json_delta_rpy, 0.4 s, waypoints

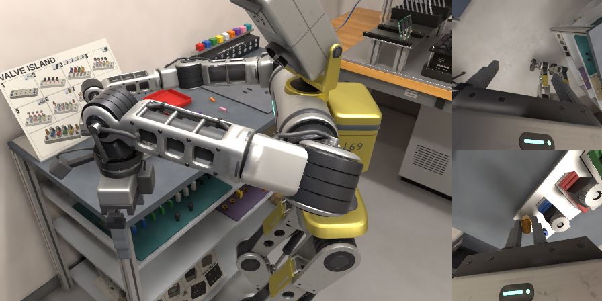R 613 -190 52, 0 0 -100, -98 -18 0, 21. L 385 383 317, 0 0 -100, 0 -100 0, 110. Base. Camera 232 852 805, 0 -81 -59, -100 0 1

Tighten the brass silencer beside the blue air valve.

{"right": {"position": {"x": -0.4, "y": -0.9, "z": -0.1}, "rotation": {"roll": 0.0, "pitch": 0.0, "yaw": -53.4}, "grip": 0.13}, "left": {"position": {"x": 0.1, "y": -0.1, "z": 0.0}}, "base": {"forward": 0.0, "left": -0.1, "turn_left": 0.0}}
